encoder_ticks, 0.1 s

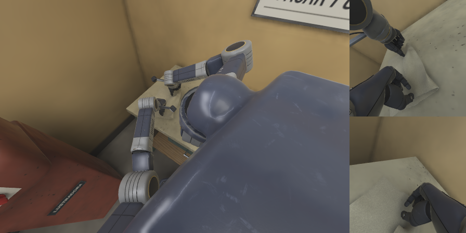R joints 82 89 -121 89 45 -57 99, 415 -558 876, 0 0 -100, 38 -92 0, 4, tips 15 32 125, 16 59 125, 7 43 74, -10 40 66, -22 39 60. L joints -68 58 22 34 -10 -54 -14, 369 -379 876, 0 -1 -100, -38 92 -1, 2, tips 15 -35 124, 16 -61 126, 6 -44 74, -10 -40 66, -21 -39 60. Torso joints 613. Camera 71 -62 1463, 31 -47 -83, -84 -55 0
2983,3063,668,3062,2564,1404,3180,4,15,32,125,16,59,125,7,43,74,-10,40,66,-22,39,60,1273,2711,2299,2440,1937,1434,1886,2,15,-35,124,16,-61,126,6,-44,74,-10,-40,66,-21,-39,60,613

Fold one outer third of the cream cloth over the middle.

2975,3064,660,3033,2577,1425,3167,2,15,35,124,16,59,126,7,43,75,-10,40,67,-21,39,60,1262,2688,2301,2480,1941,1415,1885,0,16,-42,123,17,-54,124,6,-44,71,-10,-40,63,-21,-39,57,613
